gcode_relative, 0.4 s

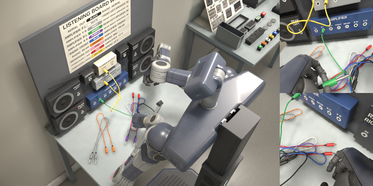R 490 -205 115, -60 30 -75, 79 37 -49, 12, tips 18 28 107, 18 67 108, 6 43 74, -10 40 66, -21 39 59. L 359 22 124, 16 -35 -92, -91 -41 0, 1, tips 18 -35 106, 19 -56 108, 7 -45 63, -10 -43 56, -22 -42 51. Base. Camera -272 718 1571, 42 -45 -79, -71 -70 2

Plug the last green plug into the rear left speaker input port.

T1 G91 G1 X4.2 Y6.2 Z-14.7 A0.3 B-8.8 C13.6 S12.5
T2 G91 G1 X0.0 Y0.0 Z0.0 A0.0 B0.0 C0.0 S0.0
